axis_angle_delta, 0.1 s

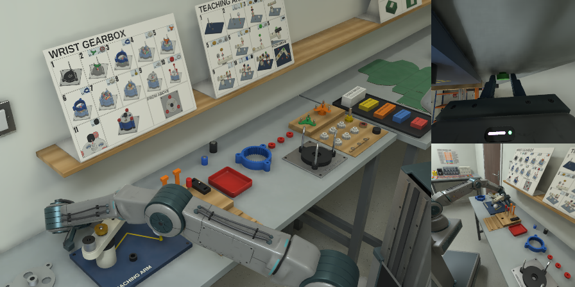R 501 -539 18, -57 -58 -57, 71 -70 0, 32. Base. Camera 473 632 989, -21 -82 -54, -97 25 0

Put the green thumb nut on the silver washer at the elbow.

position: 0.0 0.0 0.0; gripper: 0.3
base: 0.0 0.0 0.0
